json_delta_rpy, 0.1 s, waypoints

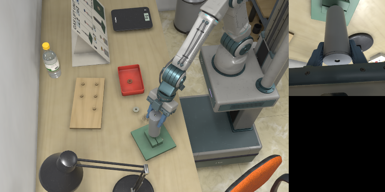R 479 334 192, 30 25 -92, -64 77 0, 49. Camera 625 968 1341, -9 -54 -83, -99 13 2

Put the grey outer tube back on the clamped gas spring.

{"arm": {"position": {"x": -0.1, "y": 0.5, "z": -4.4}, "rotation": {"roll": -0.2, "pitch": -0.8, "yaw": 0.0}, "grip": 0.35}}
